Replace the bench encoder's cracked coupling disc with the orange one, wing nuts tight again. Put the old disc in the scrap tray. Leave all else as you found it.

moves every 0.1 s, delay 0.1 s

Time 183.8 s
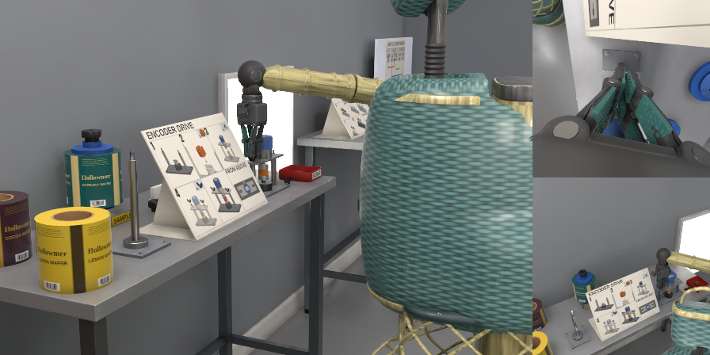C512 R488591790500600500440500580003e603552821

R501499500499525500516
R501499500500512500500
hold
hold
R500497499500493500503
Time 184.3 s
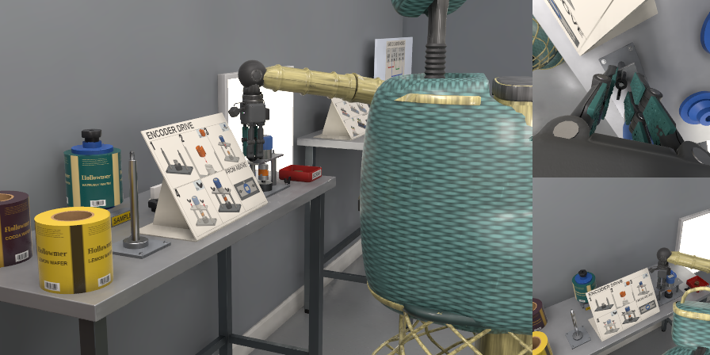C512 R489591790500600500460500592022e603552821

R500491499500474500500e498501500
R500486499500457501500e498501500
R500489499500450501500
R500495499500448500500
R500500499501448500500
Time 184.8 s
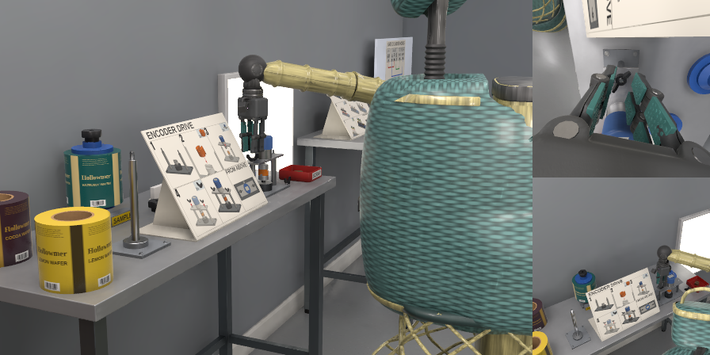C512 R489587790500600500408500540025e603552821

R500500499501449500500
R500499499500449500500
R500499499500448500500
R500500499500448501500
R500500499500449501500
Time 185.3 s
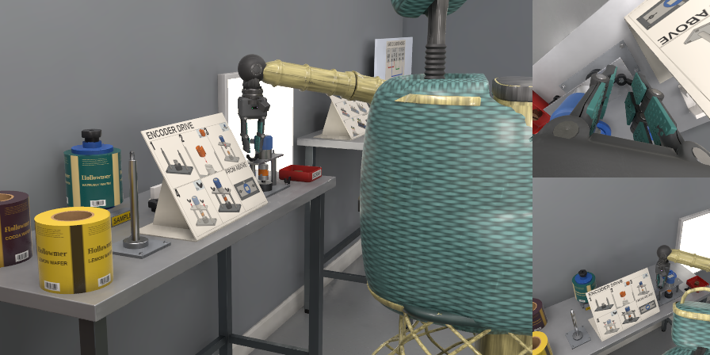C512 R489587790500600500416500446025e603552821

R500499499501449500500
R500499499501449500500
R500499499500449501500e500503500
R500500500500454501500
R500501500500465500500
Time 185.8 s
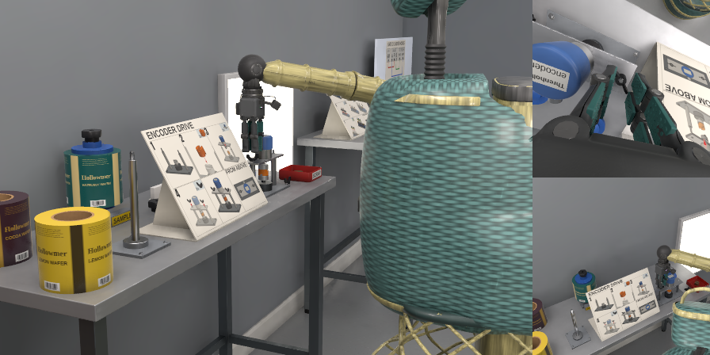C512 R489587790500600500494500400025e603553821

R500505499500478500500
R500511498500490500500
R501512499501498500475
hold
R500501499500500500500
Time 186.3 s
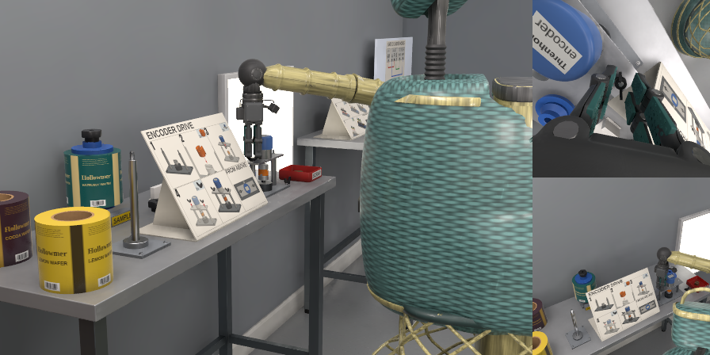C512 R489591790500600500514500401015e603554821

hold
hold
hold
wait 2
R500499499500522500500
R500499499500543500500
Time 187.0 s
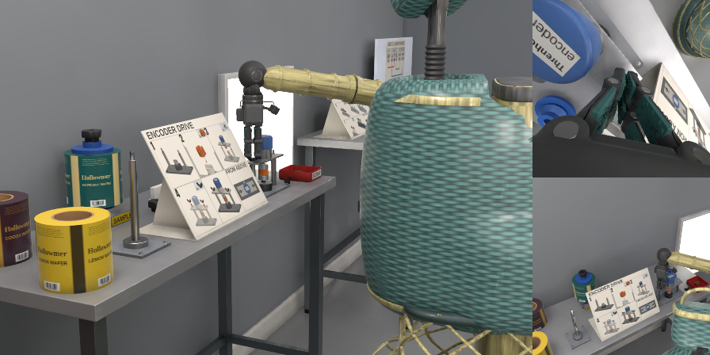C512 R489591790500600500501500400003e603554821

R500499500500551499500
R500499500499552499500
R500499500499552500500
R500499500500551499500e499502501
R500499500500551499500
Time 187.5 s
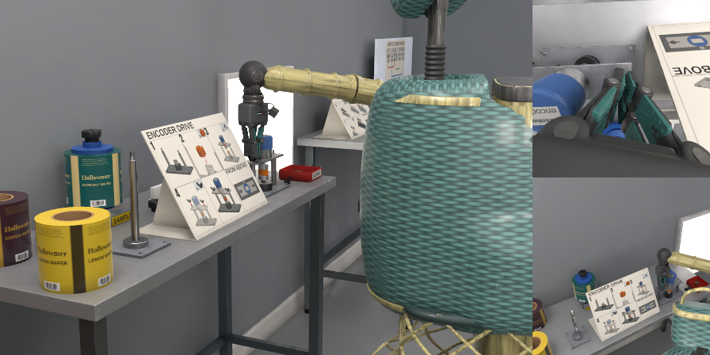C512 R489591790500600500418500442003e603554821

R500499500499552499500
R500499500499552500500
R500499500499552499500
R500499500499552499500
R501499500499551500500
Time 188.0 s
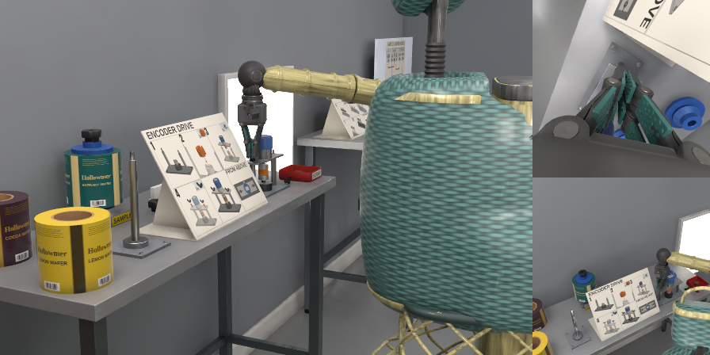C512 R488591789501600501410500544003e603553821

R501499500499551500500
R501499500499548500500
R501499500499538500500
R501499500499525500516
R501499500500512501500
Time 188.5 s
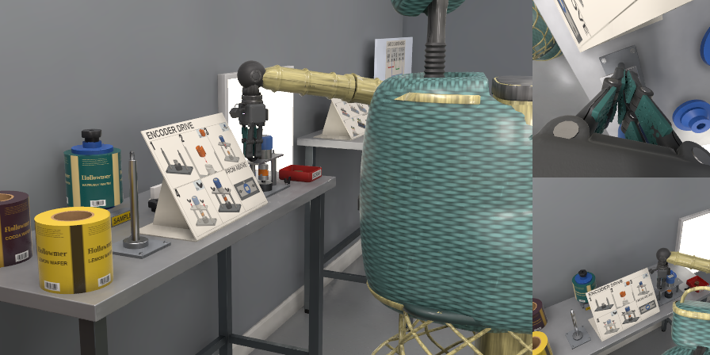C512 R488591790501600500457500590004e603552821

hold
R501499499500500500500
R500497499500493500503
R500491499500474500500
R500486499500457500500e497500500
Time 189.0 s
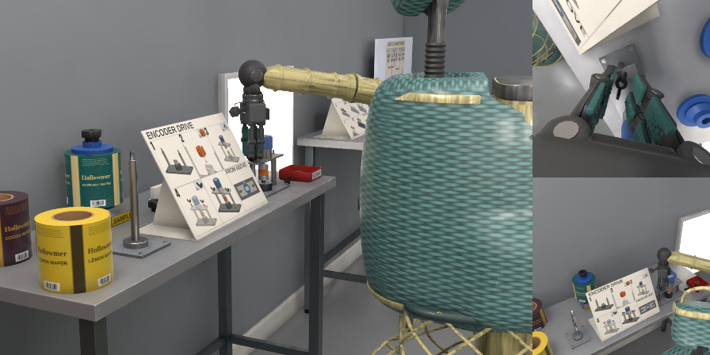C512 R489589790500600500437500578025e603552821

R500489499500450500500
R500496499500448500500
R500499499501448501500
R500500499501449501500
R500499499500449500500
